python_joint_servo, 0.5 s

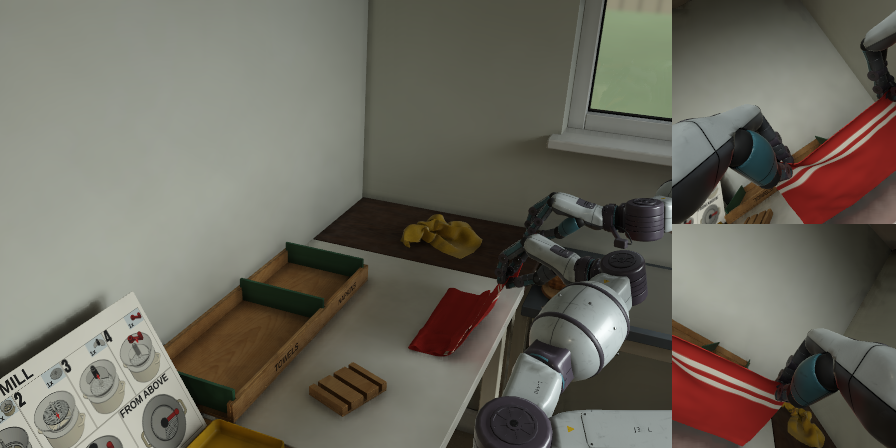R joints 2 103 45 140 24 -60 87, 700 -300 1057, 68 -1 -73, 73 -2 68, 0, tips 22 47 154, 30 63 155, 5 64 155. L joints 121 30 -71 135 16 -99 76, 686 -55 1057, 68 -10 -73, -72 11 -68, 0, tips 20 -45 154, 30 -61 154, 6 -61 155. Torso joints 249. Base. Camera 342 1371 1803, 43 -81 -41, -88 -48 1
right.servo_j([0.043, 1.793, 0.788, 2.448, 0.417, -1.044, 1.518])
right.gripper.move(0.000)
right.move_thumb(0.022, 0.047, 0.154)
right.move_index(0.030, 0.063, 0.155)
right.move_middle(0.005, 0.064, 0.155)
left.servo_j([2.120, 0.523, -1.235, 2.364, 0.273, -1.730, 1.331])
left.gripper.move(0.000)
left.move_thumb(0.020, -0.045, 0.154)
left.move_index(0.030, -0.061, 0.154)
left.move_middle(0.006, -0.061, 0.155)
torso.move(0.249)
base.move(0.000, 0.000, 0.000)

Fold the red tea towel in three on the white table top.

right.servo_j([0.192, 1.875, 0.868, 2.401, 0.710, -1.081, 1.415])
right.move_thumb(0.023, 0.067, 0.148)
right.move_index(0.029, 0.051, 0.150)
right.move_middle(0.006, 0.058, 0.152)
left.servo_j([2.237, 0.529, -1.093, 2.333, 0.495, -1.768, 1.264])
left.move_thumb(0.023, -0.061, 0.148)
left.move_index(0.029, -0.051, 0.150)
left.move_middle(0.006, -0.055, 0.152)
torso.move(0.248)
